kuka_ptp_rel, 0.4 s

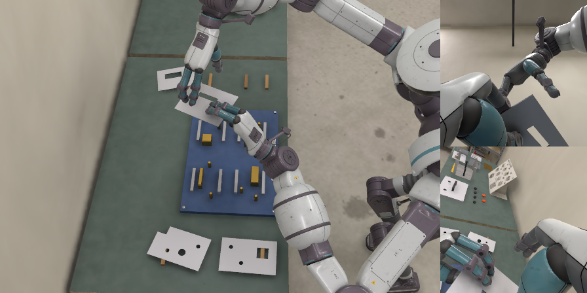R joints 150 20 -78 70 108 -80 -5, 809 65 1262, 0 -1 -100, 50 87 -1, 119, tips 21 -13 152, 30 129 154, 6 130 155. L joints 93 51 -54 126 -42 -45 117, 782 93 1183, 87 -50 -1, -14 -24 -96, 0, tips 22 -47 152, 30 -64 154, 6 -65 153. Torso joints 282. Base. Camera 652 1089 2342, 7 -60 -80, -100 -7 -4

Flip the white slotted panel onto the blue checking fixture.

R: PTP_REL {A1 3.88, A2 1.14, A3 -3.29, A4 3.85, A5 -5.12, A6 0.31, A7 15.48}
L: PTP_REL {A1 -0.38, A2 -1.04, A3 5.06, A4 2.42, A5 25.97, A6 -5.28, A7 13.57}
